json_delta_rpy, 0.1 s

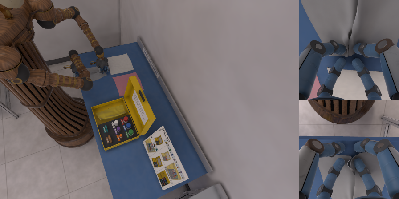R 174 245 841, 2 -13 -99, 33 94 -11, 35, tips 0 -26 179, 28 0 179, 0 28 179, -27 0 179. L 400 356 840, 8 -4 -100, -94 32 -8, 30, tips 0 26 178, 23 0 177, 0 -23 177, -23 0 177. Base. Camera 793 -830 2392, 6 50 -86, 99 7 11

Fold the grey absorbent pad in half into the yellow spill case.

{"right": {"position": {"x": 0.4, "y": 1.2, "z": -0.1}, "rotation": {"roll": 0.2, "pitch": 0.3, "yaw": 0.0}, "grip": 0.14, "thumb": {"thumb_x": 0.0, "thumb_y": 1.1, "thumb_z": 0.3}, "middle": {"middle_x": 0.0, "middle_y": -1.2, "middle_z": 0.1}, "ring": {"ring_x": 1.1, "ring_y": 0.0, "ring_z": 0.1}}}
